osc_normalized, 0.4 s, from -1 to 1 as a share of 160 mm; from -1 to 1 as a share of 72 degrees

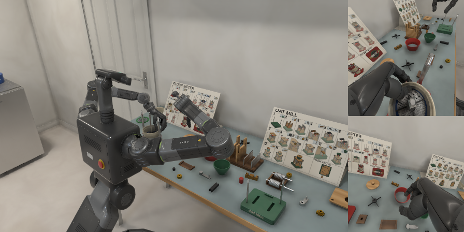R 417 -164 262, 9 33 -94, 97 -26 0, 18, tips 15 24 124, 15 70 126, 6 43 74, -10 40 66, -21 39 59. L 409 107 129, -43 -30 -85, -75 64 15, 1, tips 15 -36 124, 24 -53 126, 6 -52 123, -10 -42 56, -22 -42 51. Base. Camera -560 -1044 991, 61 64 -46, 70 -71 -6

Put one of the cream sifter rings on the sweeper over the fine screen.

[0.000, 0.000, 0.000, 0.000, 0.000, 0.000, 0.63, 0.000, 0.000, 0.000, 0.000, 0.000, 0.000, 0.000, 0.000, 0.000, 0.000, 0.000, 0.000, 0.000, 0.000, 0.000, 0.000, 0.000, 0.000, 0.000, 0.000, 0.000, 0.85, 0.003, 0.020, 0.002, 0.002, -0.030, 0.003, 0.001, -0.028, 0.002, 0.000, 0.000, 0.000, 0.000, 0.000, 0.000, 0.000, 0.000, 0.000]
